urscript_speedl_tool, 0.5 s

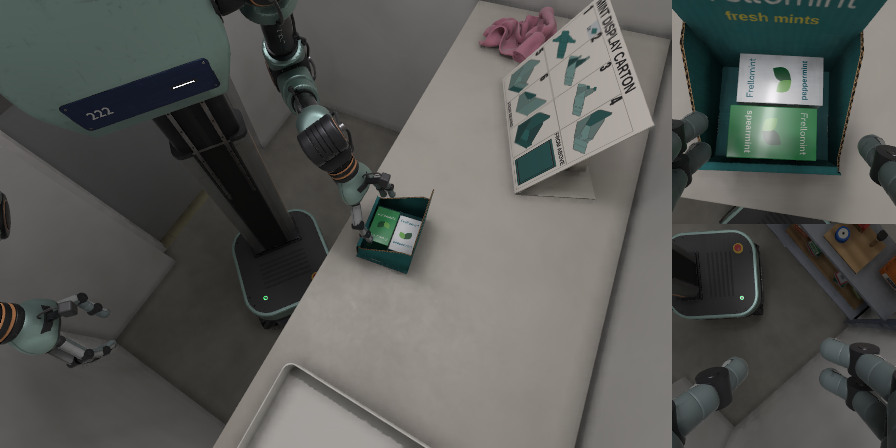R -507 614 104, 23 97 9, 36 0 -93, 49, tips 0 -34 145, 12 33 146, -12 32 146. L 27 674 358, 41 89 -17, -39 0 -92, 104, tips 0 61 146, 12 -60 147, -12 -60 147. Base. Camera 796, -9 89 45, 100 10 0

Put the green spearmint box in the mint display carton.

speedl(in_tool([-0.001, 0.000, 0.000, 0.00, 0.00, 0.00]), a=5) # right
rq_move(154) # right
set_thumb([0.000, 0.000, 0.000]) # right
set_index([0.000, 0.000, 0.000]) # right
set_middle([0.000, 0.000, 0.000]) # right
speedl(in_tool([-0.008, 0.022, -0.050, 0.00, -0.10, 0.00]), a=5) # left
rq_move(42) # left
set_thumb([0.000, 0.000, 0.000]) # left
set_index([0.000, 0.000, 0.000]) # left
set_middle([0.000, 0.000, 0.000]) # left
set_base([0.000, 0.000, 0.000])
